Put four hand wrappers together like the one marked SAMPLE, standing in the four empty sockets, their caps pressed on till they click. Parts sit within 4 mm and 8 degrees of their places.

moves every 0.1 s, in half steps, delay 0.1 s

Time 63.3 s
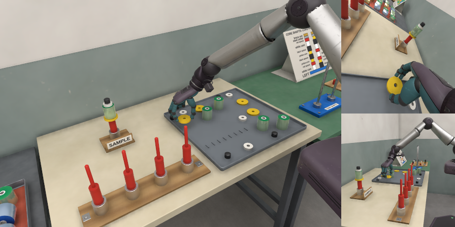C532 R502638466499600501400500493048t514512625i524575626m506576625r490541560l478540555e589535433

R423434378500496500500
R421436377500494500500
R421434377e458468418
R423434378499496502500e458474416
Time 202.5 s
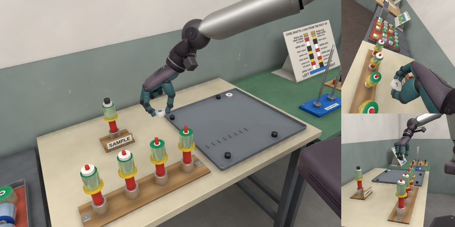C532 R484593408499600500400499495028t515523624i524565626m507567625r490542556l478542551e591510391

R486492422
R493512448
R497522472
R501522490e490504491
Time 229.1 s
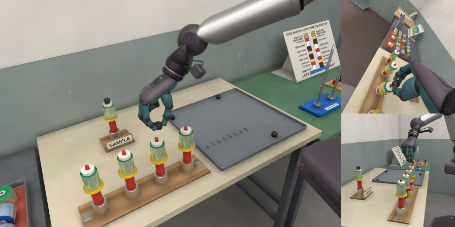C532 R482594393500600500404500472014t515532624i524561625m506561625r490542556l478542551e590511394

R363474432502508501500
R363476430501508502500
R367482431501508502500
R375492433501508502500
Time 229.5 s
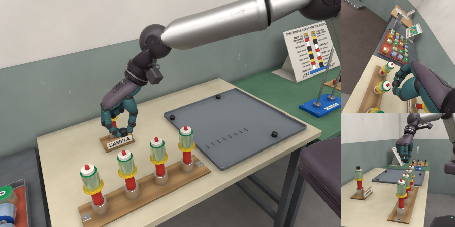C532 R460590382501600500403501476014t515532624i524561625m506561625r490542556l478542551e572521388

R390504439499508502500
R417520453
R447532467499504502500
R472536482
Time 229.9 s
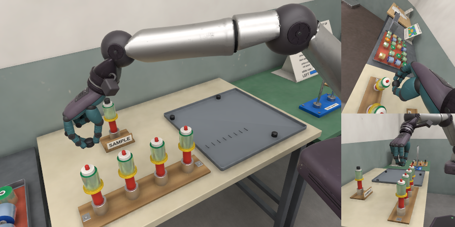C532 R442590373501600500402501480014t515532624i524561625m506561625r490542556l478542551e557536381

R490530491
R499522498
R502514499
R502508499
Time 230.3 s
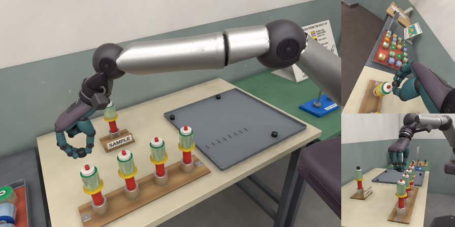C532 R438596371500600500402500481014t515532624i524561625m506561625r490542556l478542551e553540380

R502504499
R502504499
hold
R504502501
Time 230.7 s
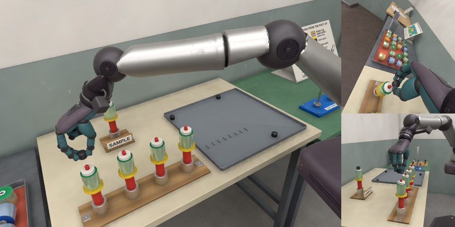C532 R438597370500600500402500481014t515532624i524561625m506561625r490542556l478542551e553540380

hold
hold
hold
R502504501499500498500
R504512501
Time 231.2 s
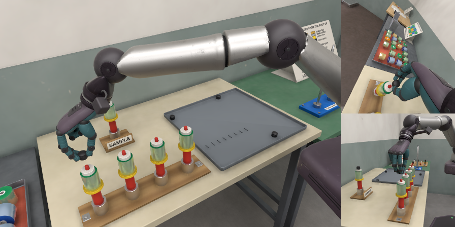C532 R438597371500600500402500481014t515532624i524561625m506561625r490542556l478542551e553540380

R501524502495500495500
R502530501495500495500
R502530501
R502524501
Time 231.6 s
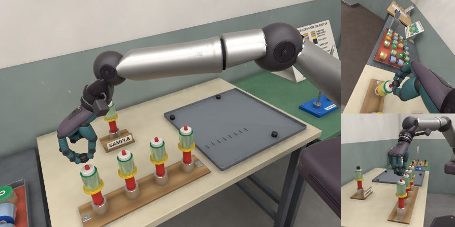C532 R438600371502600498402502481014t515532624i524561625m506561625r490542556l478542551e552542381

R504518501
R504512499
R504510499
R504508499
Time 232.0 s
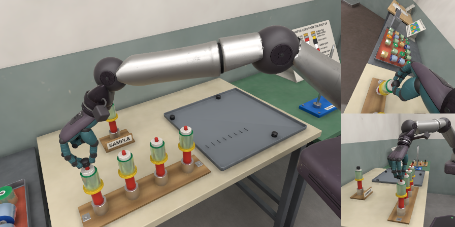C532 R438604371503600497402503481014t515532624i524561625m506561625r490542556l478542551e551544381

hold
R502502499
hold
hold
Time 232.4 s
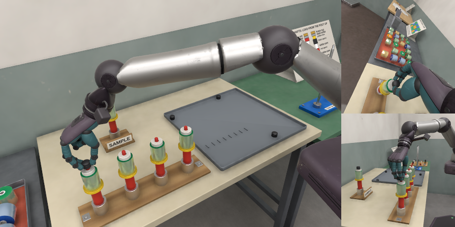C532 R438605371503600497402503481014t515532624i524561625m506561625r490542556l478542551e551543381

hold
R502502499
R502504499
R502508499
R504508499
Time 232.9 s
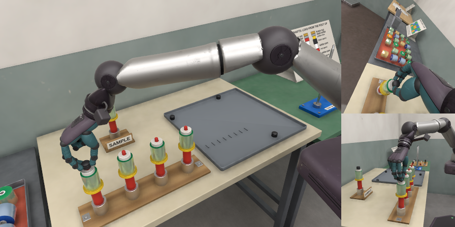C532 R438606371503600497402503481014t515532624i524561625m506561625r490542556l478542551e551544381

R504510501
R504508501
hold
R502506499501500498500
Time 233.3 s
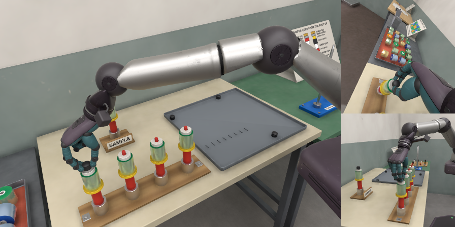C532 R438607371503600497402502481014t515532624i524561625m506560625r490542556l478542551e551544381

hold
hold
hold
hold
R502498499500500500500
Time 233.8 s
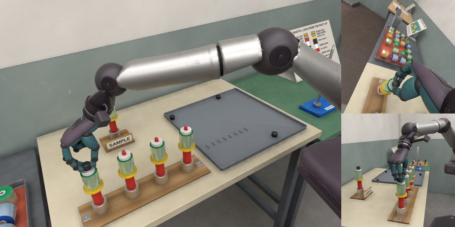C532 R438607371504600497402503481014t515532624i524561625m506560625r490542556l478542551e551544381

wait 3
R504502501t501510497i499495499m500496498
R504504501500502500500t500502500i500499500m500499500
R504502501t500498500i500502500m500502500
R504498499t500496500i500504500m500504500
R504488499t500494500i500507500m500508500r500499501l500499501
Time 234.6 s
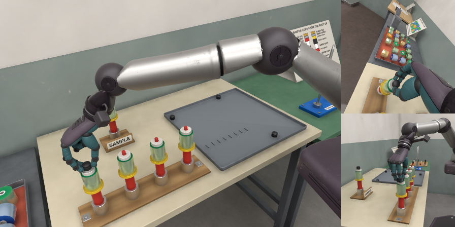C532 R438607371504600497402503481017t515530624i525562625m506562625r490542556l478542551e551544381

R503472503t500494500i499507500m500508500r500497503l500500503
R510454517500508500500t500497500r500499506l500499504
R519444536500516500500i499501500m500501500r500499505l501497504
R534454567500526500500l501498504
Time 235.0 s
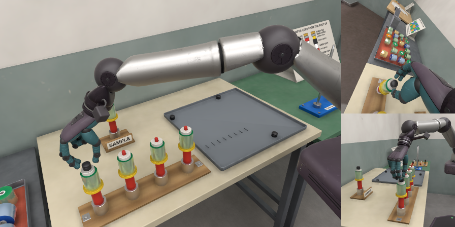C532 R438603372504600497401503483030t515524624i524569625m506570625r490540560l478541554e551543381

R547472595501534502500r500500502l501499504
R558494617501540502500r500500502
R564512631501542502500r500500502
R568526632502544501500r500500502l500500501
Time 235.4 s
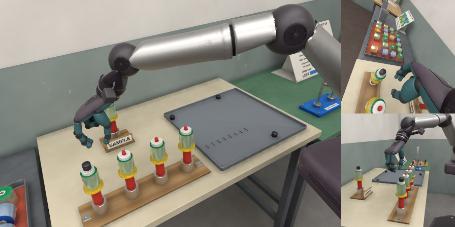C532 R445599386502600497400502501029t515525624i523569625m506569625r490540564l479539559e558534383

R568536632502544501500r500500502
R567540630502544501500
R567540630502544501500
R565538629502544501500
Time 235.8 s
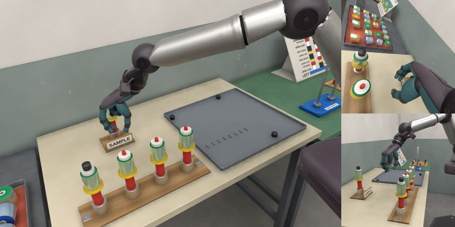C532 R455604407501600497403502524029t515525624i523569625m506569625r490540566l479539560e564528386

R566538632502544501500
R564538631502544501500
R564540631502544501500
R564542633502544501500
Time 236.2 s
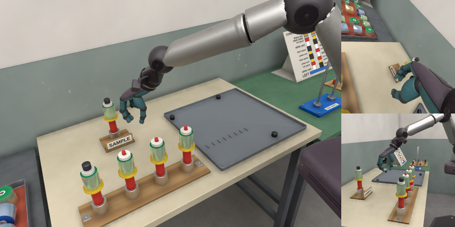C532 R464611427500600497411501546029t515525624i523569625m506569625r490540566l479539560e567526389

R563544635502544499500
R564544633502544499500
R562542633502544501500
R562542631502544501500
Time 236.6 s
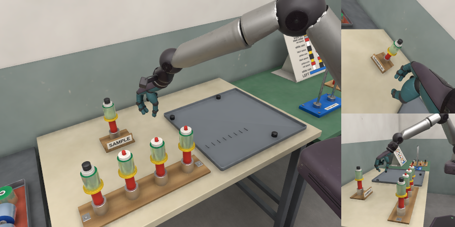C532 R473618448500600498425502566029t515525624i523569625m506569625r490540566l479539560e566528392

R560542630502544501500
R561544628502544499500
R562544624502542499500
R558548615502540499500
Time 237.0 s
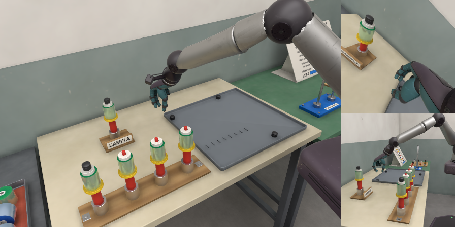C532 R482625469500600498442501582029t515525624i523569625m506569625r490540566l479539560e562533396

R553550603504538501500
R541554579502530501500
R531554556502522501500
R518546532
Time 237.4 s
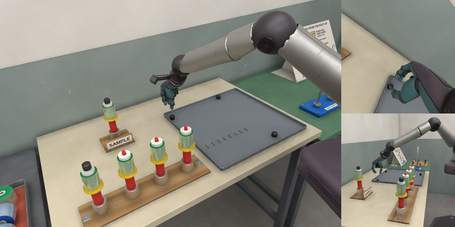C532 R489633484500600499459501591029t515525624i523569625m506569625r490540566l479539560e558541402

R512538516502508501500
R507526504
R504518499
hold
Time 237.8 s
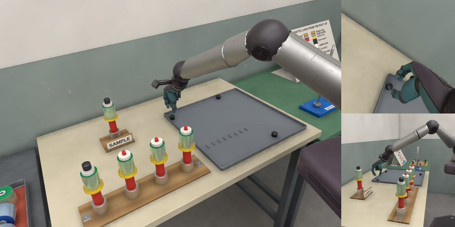C532 R491639488500600500463500593029t515525624i523569625m506569625r490540566l479539560e556545403

hold
hold
hold
R502506499
R503518497
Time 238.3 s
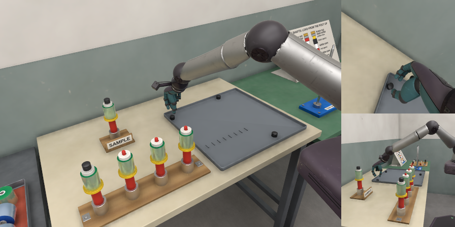C532 R491640487500600500463500593029t515525624i523569625m506569625r490540566l479539560e555546403

R503532497
R503540495
R503540495
R503534497
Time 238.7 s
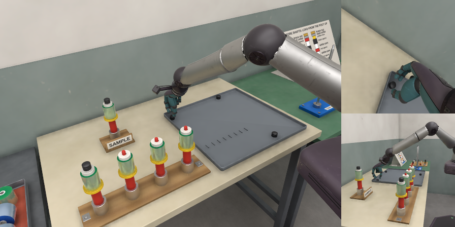C532 R491645487500600500463500593029t515525624i523569625m506569625r490540566l479539560e554548404

R502524499
R502516499
R502510499
hold
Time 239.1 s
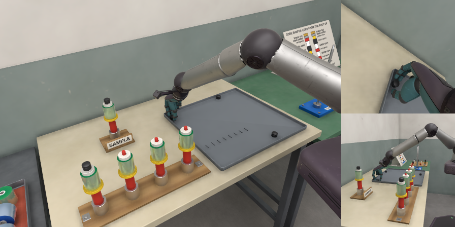C532 R491649487500600500463500593029t515525624i523569625m506569625r490540566l479539560e553551404

hold
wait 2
R500498500500498500500t500504500i500496500m500495500
R499498502
Rt500504500i500496500m500495500
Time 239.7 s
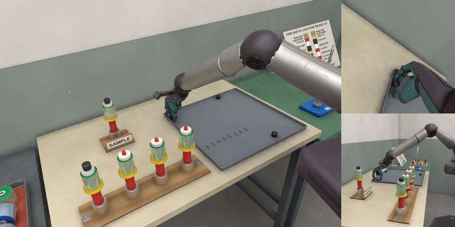C532 R491650487500600500463500593028t515525624i523568625m506568625r490540566l479539560e553551404

R499498502500498500500t500504500i500496500m500495500
Ri500496500m500495500
R500498500500498500500t500503500i500495500m500495500
Rt500499500i500495500m500501500
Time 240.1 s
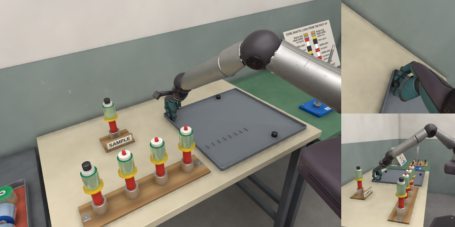C532 R491650487500600500462500592018t515529624i523562625m506562625r490540566l479539560e553551405

R502496499500498500500t500502500i500499500m500499500
R502490499t501509498i500498499m500496498r500500499l500500499
R503480497t502516496i499496498m500492497r500500497l501500497
R501464490500496500500t501513496m500494497
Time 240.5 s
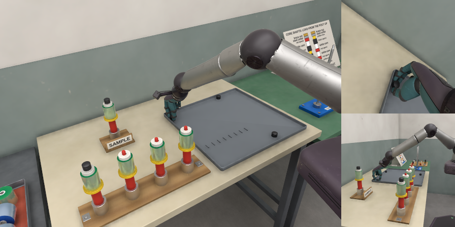C532 R491650487500600500461500592017t515529625i524561626m506561626r490540566l479539559e553551405

R497450479500492500500t501513496i499494498m499493497r500500497
R488438453500484500500i499493498r500500497l501500497
R479430430500476500500m499492497
R472426403500468500500r500500497
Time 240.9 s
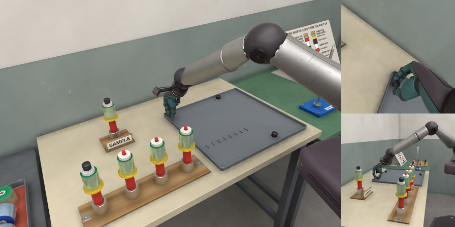C532 R490643485500600500458500591014t515531624i524561625m506561625r490540562l479539556e555546404

R469424386500462500500t501513496r500500497l500500498
R466424373500460500500t501514496l500500498
R461426367500460500500r500501498l500501498
R460426365500460500500t501515496i499493498
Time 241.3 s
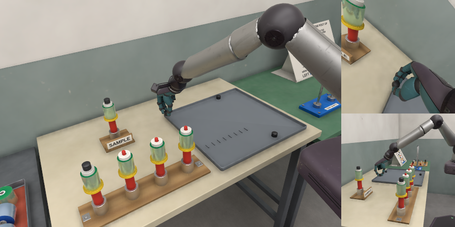C532 R485632469500600500442500582014t515531624i524560625m506560625r491539559l479539553e561535397

R458428364500460500500l500501499
R462428365500460500500r499501499l500501499
R462428365500460500500t501516495m500492497e535458462
R466426366500460500500e534462466
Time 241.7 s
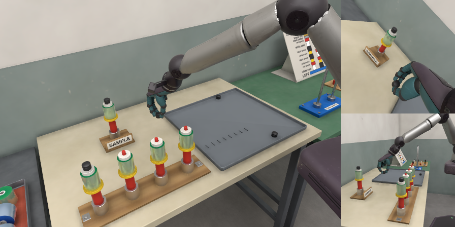C532 R479621449500600501426500567014t515531624i524560625m506560625r490541557l479540552e567526390

R466426366498460499500i498492497r500502499l500501499e533466470
R466428366498460499500
R464430366498460499500t501517494m500491496
R461430367500458500500
